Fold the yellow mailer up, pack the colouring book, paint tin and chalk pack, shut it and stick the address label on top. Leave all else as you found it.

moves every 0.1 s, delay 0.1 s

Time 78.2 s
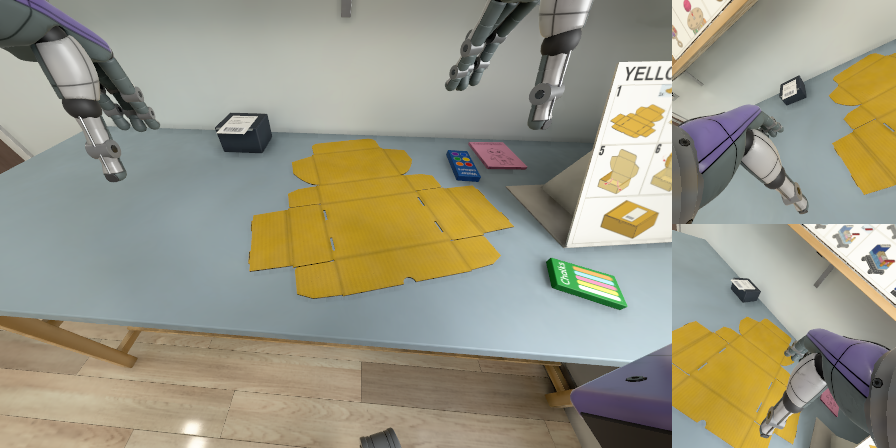C547 R542519316500600500472500596096t515488623i521606624m504606625r487607622e611482250 L443529311500600500528500404096t515512623i521394624m504394625r487393622e391506246 E483547

hold
R500498500 L500497500
R500492499e501494500 L500491499e502504506
R500484499e502486500 L501484499e503504509
R500478499e501480499 L500479500e504498509
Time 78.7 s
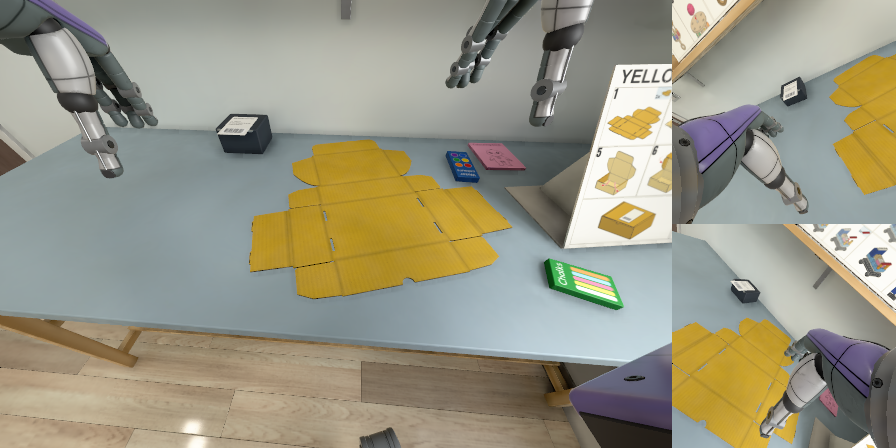C547 R542519317500600500472500596096t515488623i521606624m504606625r487607622e611483251 L443528311500600500528500404096t515512623i521394624m504394625r487393622e391509248 E483547

R500475499e499478498 L500475500e506493508
R500476500501500500500e499479498 L500476500e505491506
R500480501e500481499 L500480500e504490504
R500481501e500481499 L500482500e504490503
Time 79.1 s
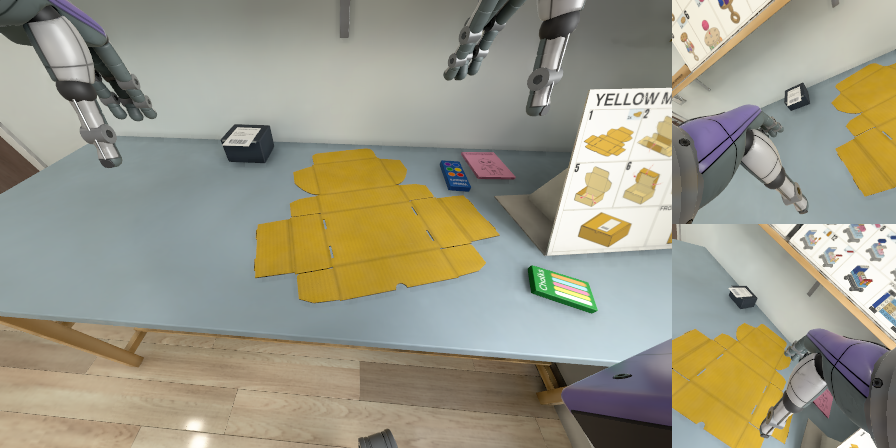C547 R541517319500600501472499596096t515488623i521606624m504606625r487607622e610483252 L442527313500600500528500404096t515512623i521394624m504394625r487393622e393515254 E483547

R500481500e500481499 L500482500501500500500e504490503
R500482500e500481499 L500482500e504489503
R500481500e500480499 L500481500e504488503
R500481500e499479499 L500481500e505488504
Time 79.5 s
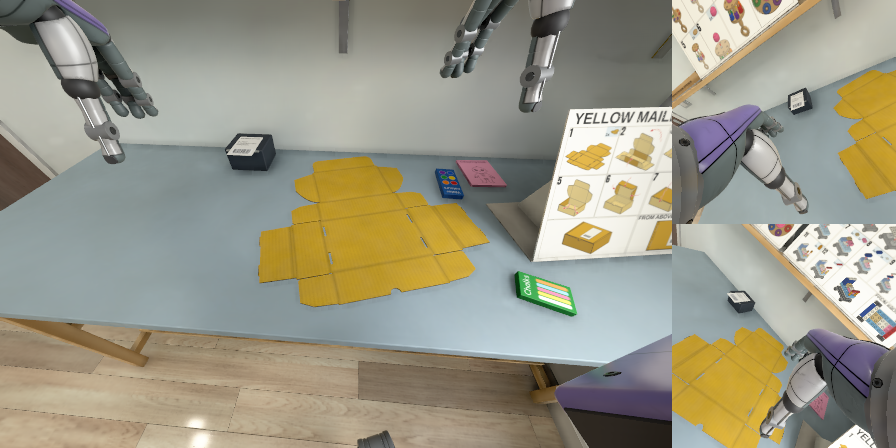C547 R541517321500600501472499596096t515488623i521606624m504606625r487607622e609483254 L441527315500600501528501404096t515512623i521394624m504394625r487393622e394519257 E483547

R500480501e499479500 L500480501e506489505
R500482501499500500500e500480501 L500482501499500500500e506490505
R500489501e501484501 L500489501e505495504
Re501492501 L500497501e504503505
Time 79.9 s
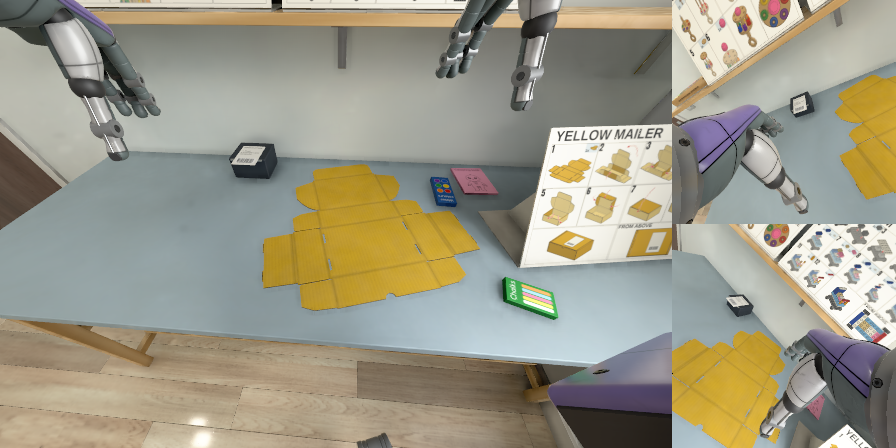C547 R540518323500600500472500596096t515488623i521606624m504606625r487607622e608483256 L441528317500600500528500404096t515512623i521394624m504394625r487393622e396523260 E483547

Le502506503
hold
hold
hold
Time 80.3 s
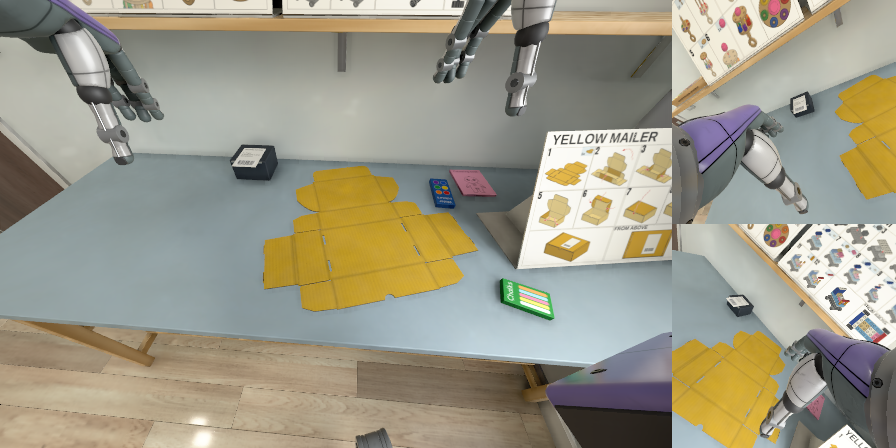C547 R540519323500600500472500596096t515488623i521606624m504606625r487607622e608482256 L441529318500600500528500404096t515512623i521394624m504394625r487393622e397526262 E483547

hold
L500500500 B500503496
B501508489
B501514480
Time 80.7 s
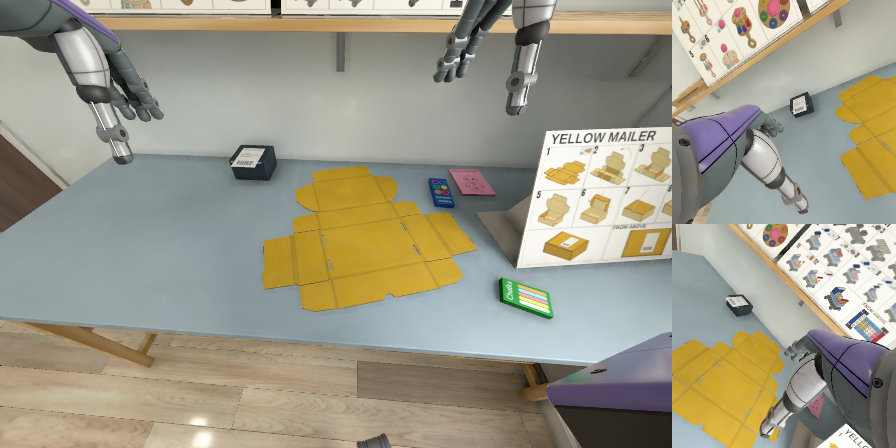C547 R540519323500600500472500596096t515488623i521606624m504606625r487607622e608482257 L441529318500600500528500404096t515512623i521394624m504394625r487393622e397526261 E483547

B501520473
B502525466
B503529461
B503531457
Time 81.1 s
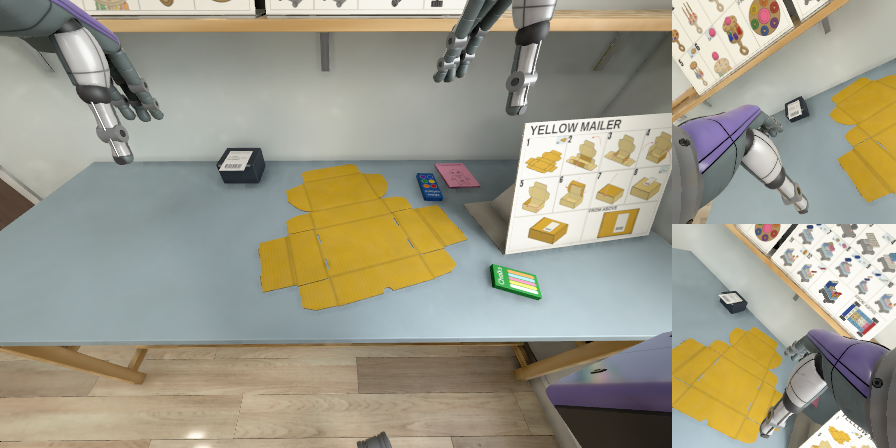C547 R540519323500600500472500596096t515488623i521606624m504606625r487607622e609482258 L441529318500600500528500404096t515512623i521394624m504394625r487393622e397526260 E483547

B503534454
B503535452
B503535452
B504534453
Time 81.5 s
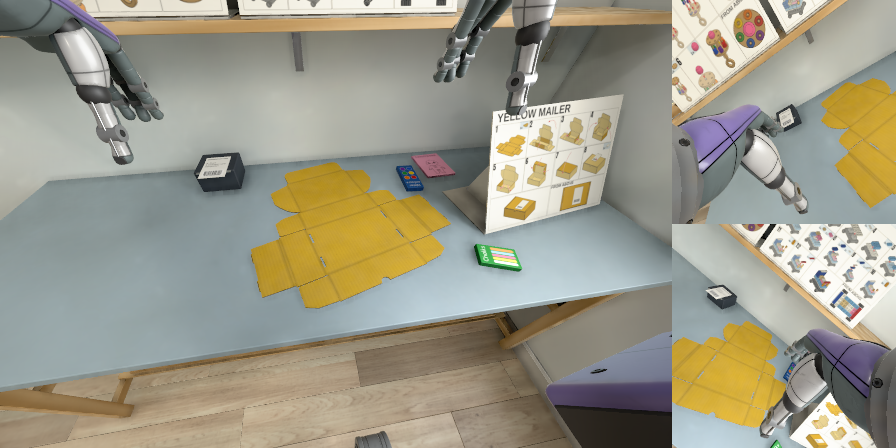C547 R540519323500600500472500596096t515488623i521606624m504606625r487607622e609482259 L441529318500600500528500404096t515512623i521394624m504394625r487393622e398526260 E483547

B504533454
B503529459
B502525465
B501521470
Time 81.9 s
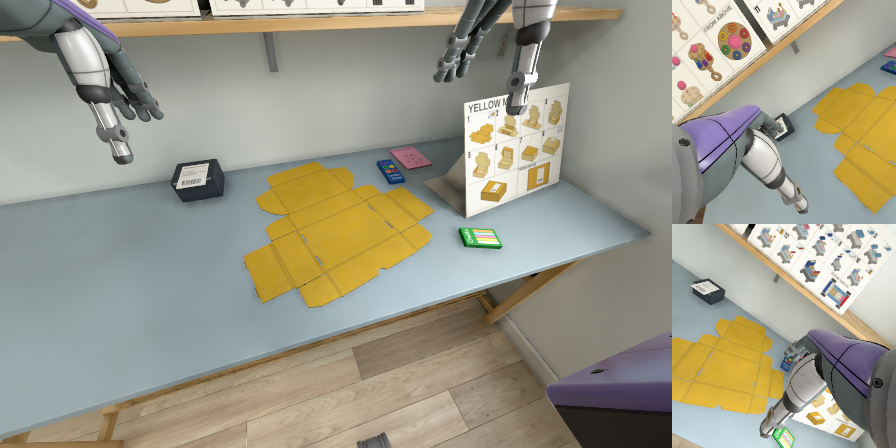C547 R540519323500600500472500596096t515488623i521606624m504606625r487607622e609482258 L441529318500600500528500404096t515512623i521394624m504394625r487393622e398525261 E483547

B501516477
B501511485
hold
hold
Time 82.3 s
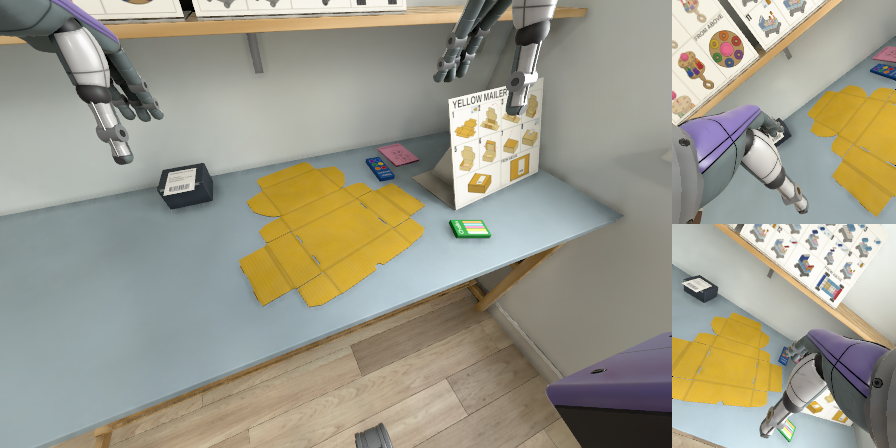C547 R540519323500600500472500596096t515488623i521606624m504606625r487607622e609482256 L441529318500600500528500404096t515512623i521394624m504394625r487393622e397525262 E483547

hold
hold
hold
hold
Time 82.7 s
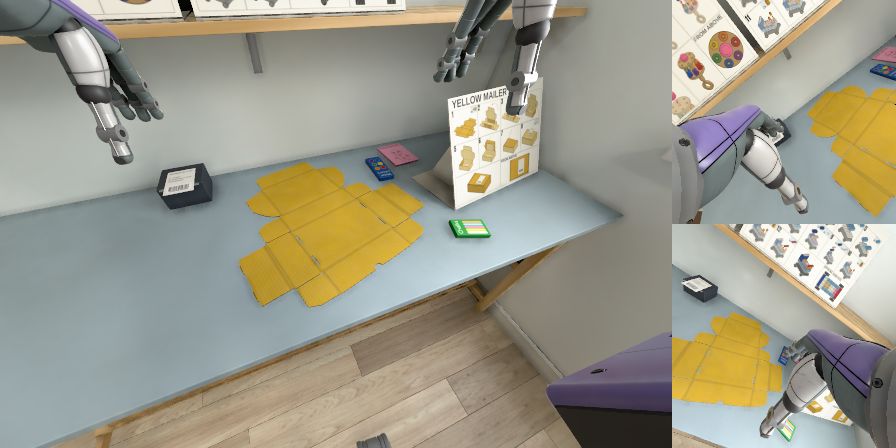C547 R540519323500600500472500596096t515488623i521606624m504606625r487607622e608482256 L441529318500600500528500404096t515512623i521394624m504394625r487393622e397526262 E483547

E511488
E530469
E545453
E543456
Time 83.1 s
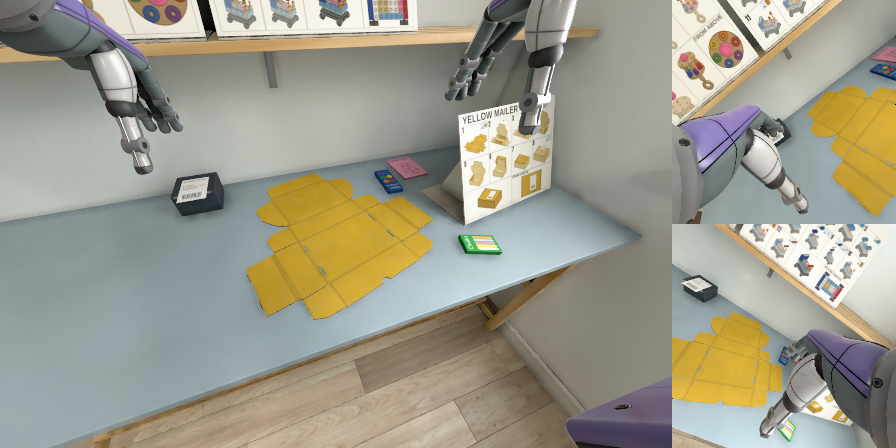C543 R546520319500600500478500598096t515488623i521606624m504606625r487607622e610483248 L447530320500600500522500402096t515512623i521394624m504394625r487393622e399527268 E487543

hold
hold
hold
hold
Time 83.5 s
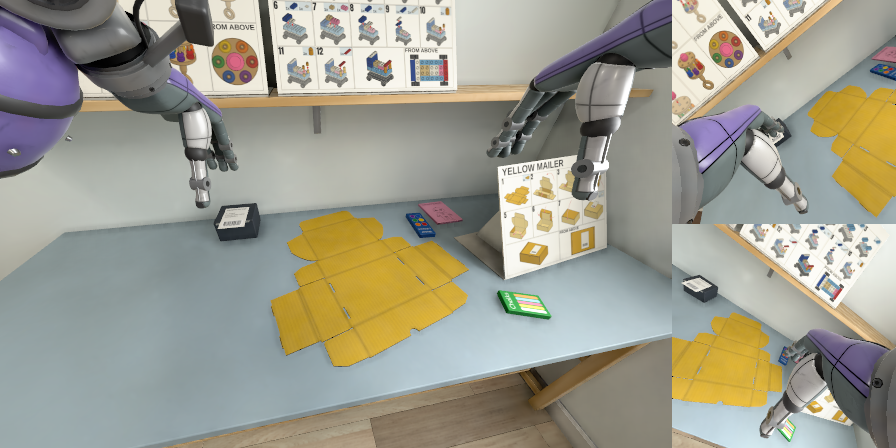C536 R557523312500600500490500600096t515488623i521606624m504606625r487607622e611486233 L458533325500600500510500400096t515512623i521394624m504394625r487393622e404530278 E494536

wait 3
Lm500501500
Li498500500m500515500r500508501
Li496500500m500547485r500538496
Li495500500m501554465r502562471
Lm502539454r502552450
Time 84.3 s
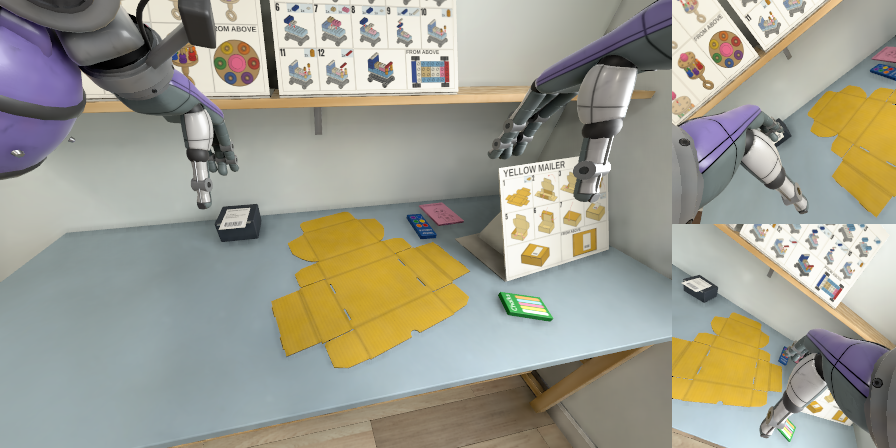C535 R557523312500600500490500600096t515488623i521606624m504606625r487607622e611486233 L458533325500600500509500400092t515512623i519394624m504417623r487409623e405530278 E494535

Li498500500m502516466r503525455
Lr501504475
hold
Lr500499496
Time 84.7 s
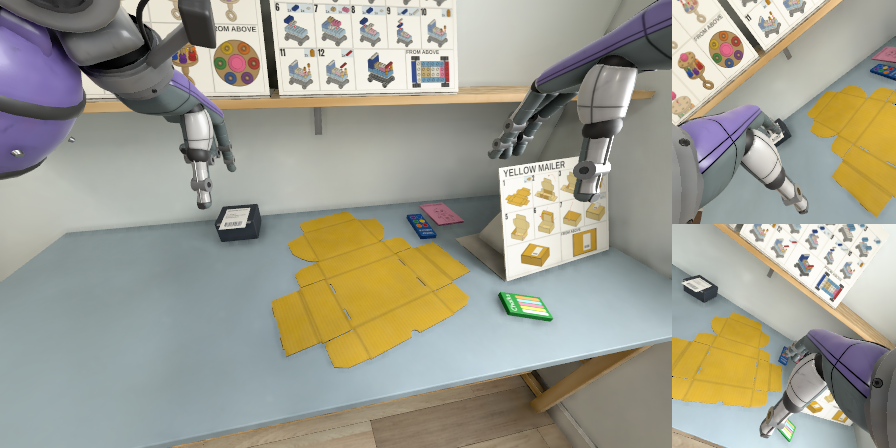C535 R557523312500600500490500600096t515488623i521606624m504606625r487607622e611486233 L458533325500600500509500400072t515512623i515395624m506456576r490461570e405530278 E494535

Rm500499500
Ri498500500m500485500r500492501
Ri496500500m500453485r500462496
Ri495500500m501446465r502438471
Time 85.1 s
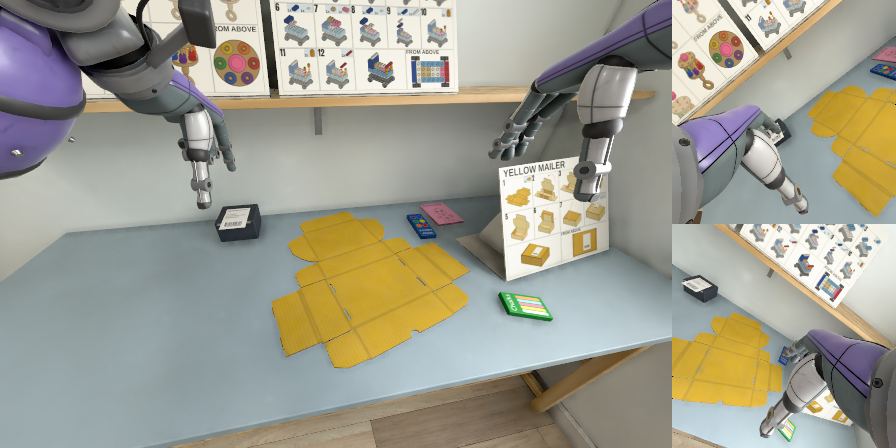C535 R557523312500600500490500600096t515488623i520606624m504595625r487600622e611486233 L458533325500600500509500400072t515512623i515394624m506457575r490460566e405530278 E494535

Rm502461454r503449450
Ri498500500m502484466r503475455
Rr501496475
hold
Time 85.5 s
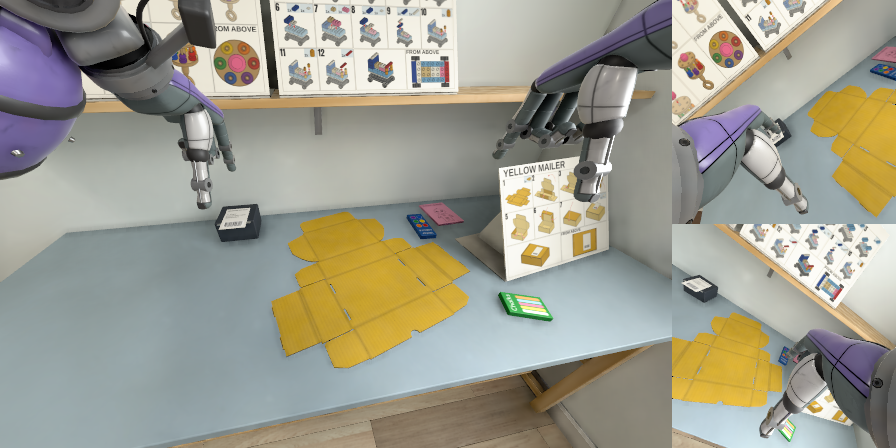C535 R557523312500600500490500600072t515488623i516605624m506544577r490539572e611486233 L458533325500600500509500400072t515512623i515394624m506457575r490460566e405530278 E494535

Rr500501496
R501500500
R505500502500500501500
R512501505501501502500
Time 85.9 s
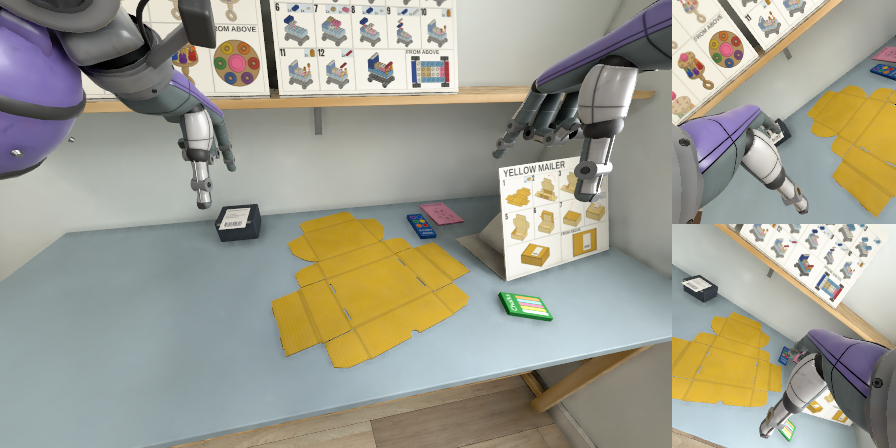C535 R557523312500600500490500600072t515488623i515606624m506543575r490540566e611486233 L458533325500600500509500400072t515512623i515394624m506457575r490460566e405530278 E494535

R521503507502502503500e511515496
R528506510502502505500e515523494
R533510512502501506500e517530496
R536516514502500507500e519537498
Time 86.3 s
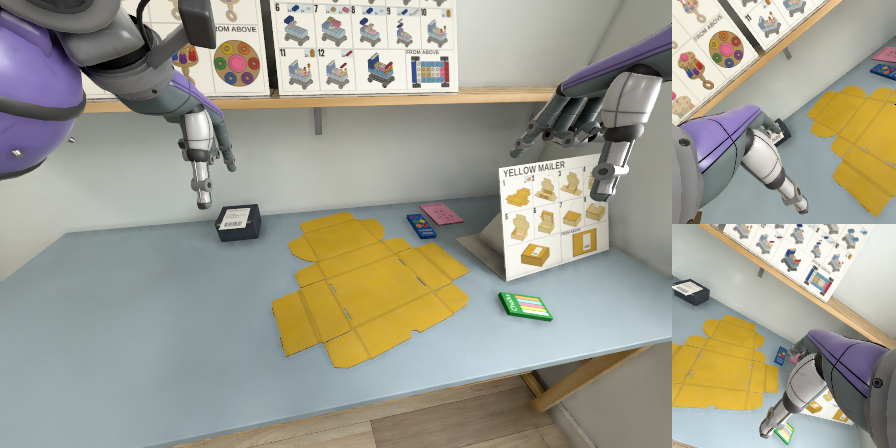C535 R567525316493600503493497600072t515488623i515606624m506543575r490540566e616493232 L458533325500600500509500400072t515512623i515394624m506457575r490460566e405529278 E494535

R536524517502499507500e518543502
R532534519501498507500e516549507
R524543522500496506500e512551514
R513549524500493505500e507551520
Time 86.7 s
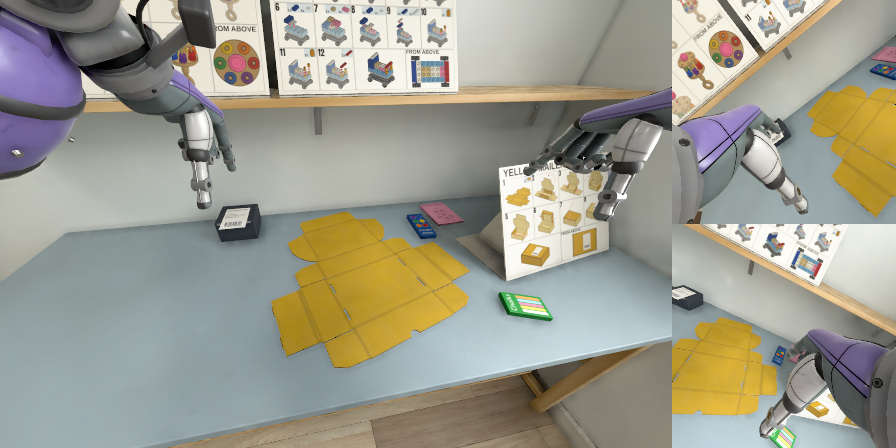C535 R581537323482598504491494599072t515488623i515606624m506543575r490540566e624512233 L458533325500600500509500400072t515512623i515394624m506457575r490460566e404530278 E494535

R499555526499490504500e501554527
R484556528499486502500e495551535
R471557529499484500500e488545540
R458552529501482498500e482538544
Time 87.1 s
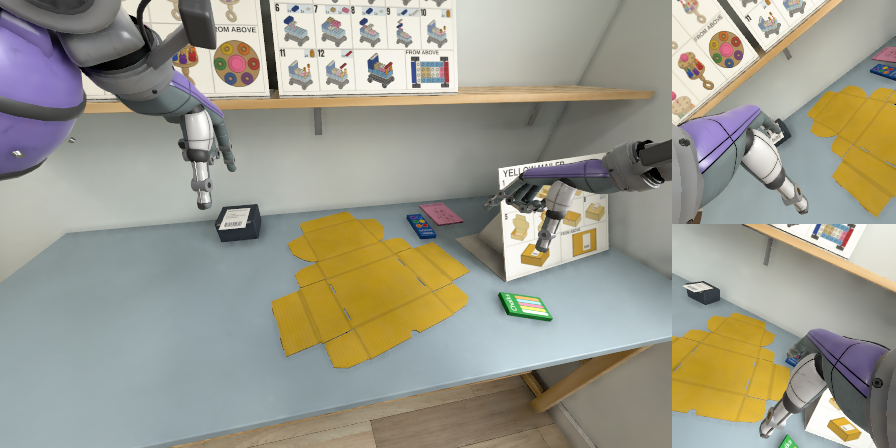C535 R578561335476597499473494596072t515488623i515606624m506543575r490540566e625536244 L458533325500600500509500400072t515512623i515394624m506457575r490460566e404530278 E494535

R450546525502480495500e478531543
R445540522503479493500e475524542
R445533518503480493500e473517540
R448526514504481492500e473511536
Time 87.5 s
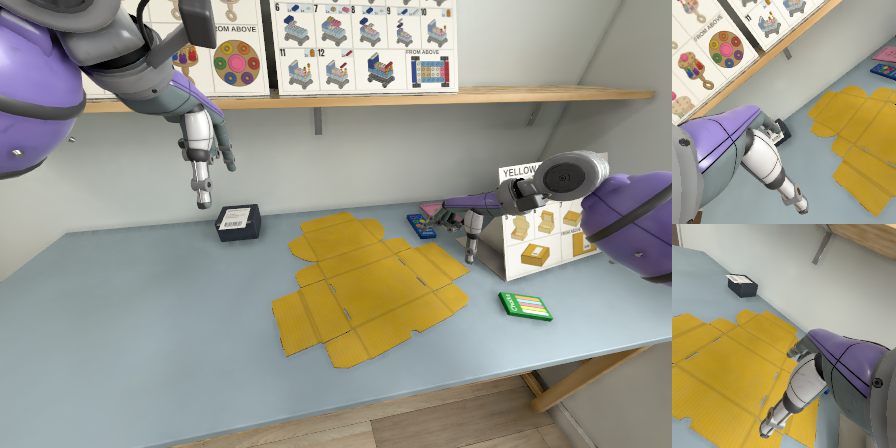C535 R557580345485599495445496584072t515488623i515606624m506543575r490540566e616550263 L458533325500600500509500400072t515512623i515394624m506457575r490460566e405530278 E494535

R454520511504483492500e475506531
R463514508504486493500e479502524
R471510505504489494500e484499518
R481506503503493496500
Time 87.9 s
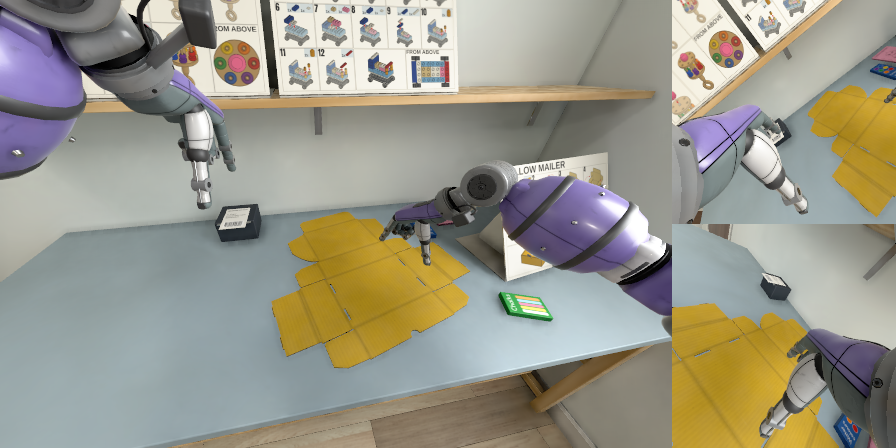C535 R539588350497600498426499567072t515488623i515606624m506543575r490540566e604553277 L458533325500600500509500400072t515512623i515394624m506457575r490460566e405530278 E494535

R490503501502496498500
hold
R499500500
hold
hold
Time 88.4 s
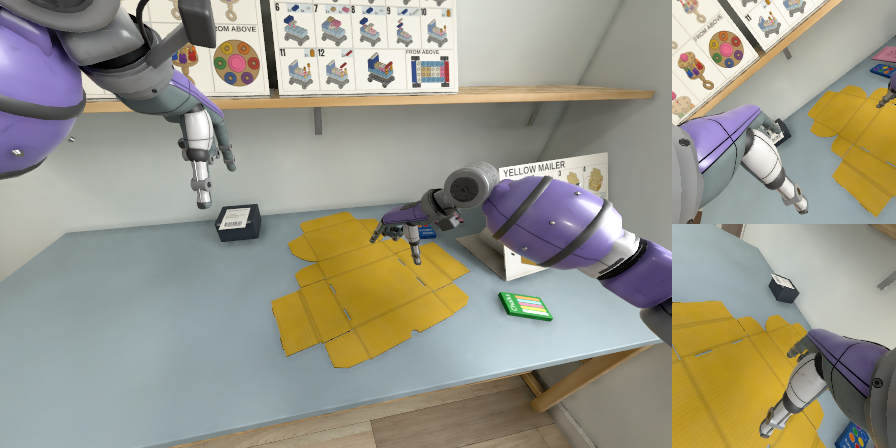C535 R535589351500600500423500564072t515488623i515606624m506543575r490540566e601553281 L458533325500600500509500400072t515512623i515394624m506457575r490460566e405530278 E494535

R500507500 L510520502500503500500t500499500i500501500e495502496
R501514500t500507502i500494502m500500499r500500499 L520539504500507500500t500494502i500506502m500500498r500500499e491503493
R501517500t500502501i500498501r500499500 L523546504500508500500t500498501i500501501m500500499r500501500e491503493
R500517500t500504501i500495501r500499500 L523546504500508499500t500497501i500503501r500501500e498509498
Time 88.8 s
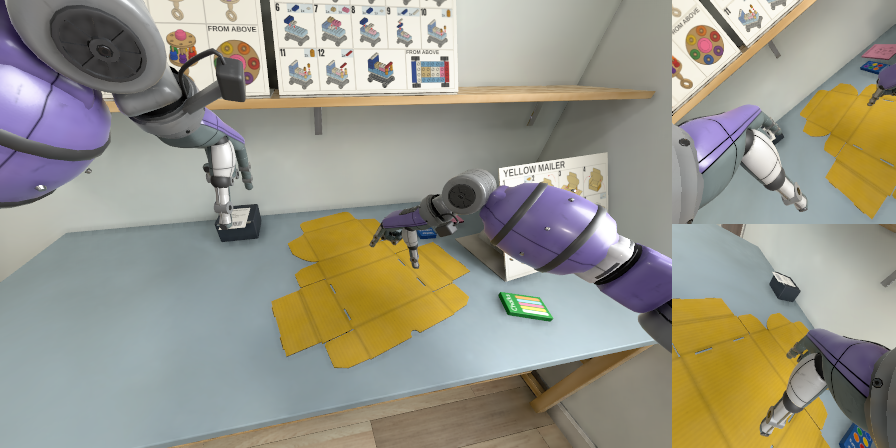C535 R535593351500600500423500564067t515491624i515603625m506544574r490540566e601554280 L464544326499600500503500400067t515509624i515398625m506457574r490460566e403530277 E494535

R500517500t500504501i500496501r499500500 L523546504500508499500r500500501
R500518500499500500500t500514503i500489503m500500498r500501498 L524548504500509500500t500498500m500500501r500499500
R501517500t500503500i500501499m500500501r500501500 L524547504500509500500t500496501i500502500m499500500
R500516499t500500499m500500501 L523546504501508499500t500499500i500499500m500500501
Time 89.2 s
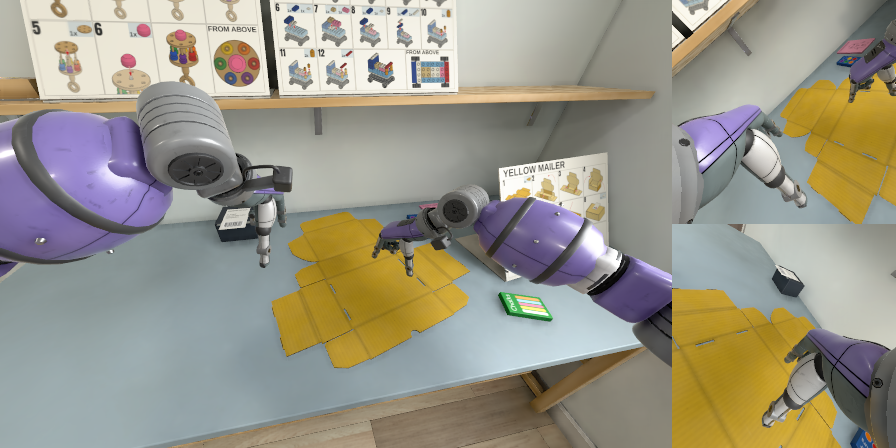C535 R535601351500600499423500564053t515500626i515592627m506544573r490540565e601557279 L474564328499600500490499400063t515507625i515401626m506457574r490460566e404537278 E494535

R500510499t500497498i500503498 L523546504501508499500t500496501i500501500m500500499
Rt500508501i500491501m500500499r500500499 L523547504500508500500t500489502i500507501m500500497r500500498e510522503
Rt499500500i499500500m499500500r500499500 L524547504500508500500t500499500i500499499m500499500r500501500
Rm499500500 L524547503500508499500t500496501i500499500m500500501r500500499
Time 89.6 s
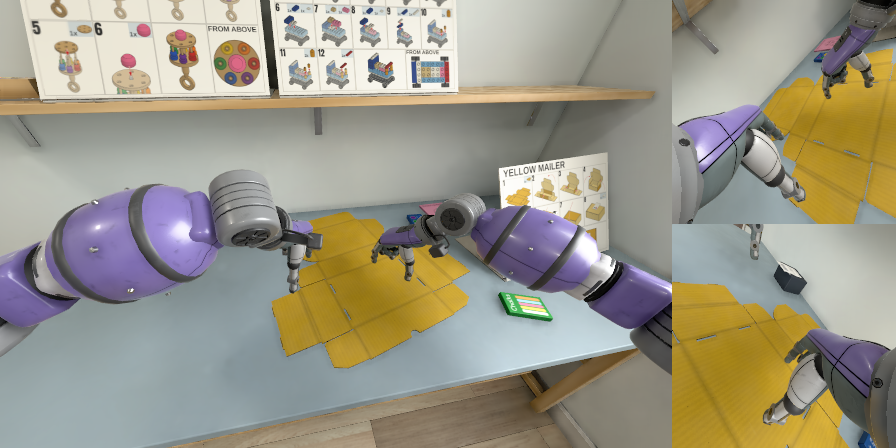C535 R535604351500600499423500564051t515502625i515591626m506543574r490541565e600559279 L484585330499600500478499402051t515499626i516411628m506457572r490459565e408548279 E494535

Rt500496499i500505499m500500501r500500501 L523546504501508499500t500506498i500489497m500500502r500500501
L521543504501508500500t500502499i500494498
L513527502
Li499497498
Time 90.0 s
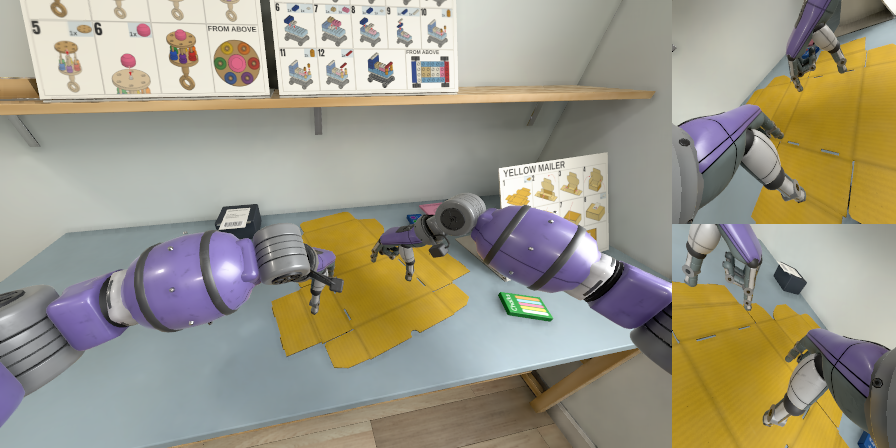C535 R535604351500600499423500564057t515498625i515596626m506543575r490540566e600559279 L494604331500600500467499406056t515503625i516406627m506456574r490460566e415559280 E494535

hold
hold
Lt500497500i500496499
Lt501482501i501511501m500500498r500500498
Lt500501499i500493498m501500500r500500501
